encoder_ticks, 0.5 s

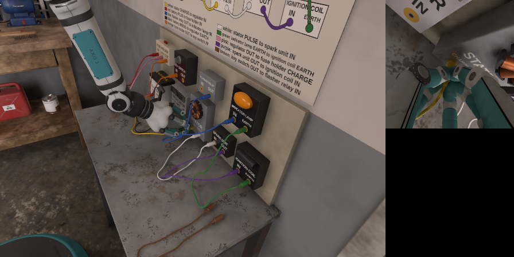R joints 17 57 107 13 -39 84, 696 -227 56, 73 -37 -57, -44 -90 2, 4, tips 0 -10 146, 9 -3 148, 4 7 147, -7 10 147, -13 -6 147. Torso joints 750. Base. Camera 216 -711 553, 59 55 -59, 71 -70 5
2237,2694,3262,2199,1601,3006,4,0,-10,146,9,-3,148,4,7,147,-7,10,147,-13,-6,147,750,0,0,2048

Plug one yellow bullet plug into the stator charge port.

2232,2658,3311,2203,1590,3008,24,0,-21,147,20,-6,147,12,17,147,-13,18,146,-22,-6,147,750,0,0,2048
